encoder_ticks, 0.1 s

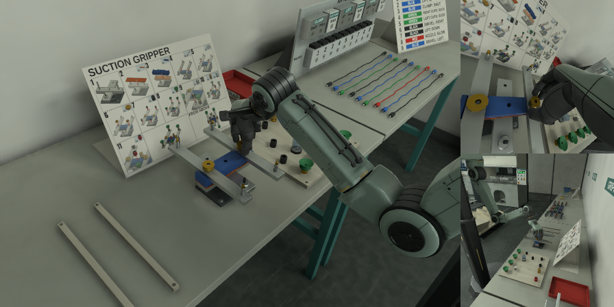R joints 63 13 104 -23 -85 30, 278 -533 107, -5 -3 -100, -14 -99 4, 33, tips 19 30 149, 31 82 150, 8 82 149, -13 49 79. Torso joints 749. Base. Camera 611 143 669, -32 -71 -62, -93 36 6
2763,2199,3227,1786,1086,2387,33,19,30,149,31,82,150,8,82,149,-13,49,79,749,0,0,2048

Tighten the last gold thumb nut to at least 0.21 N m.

2819,2177,3255,1933,1148,2173,33,20,30,149,31,83,150,8,82,149,-13,49,80,749,0,0,2048
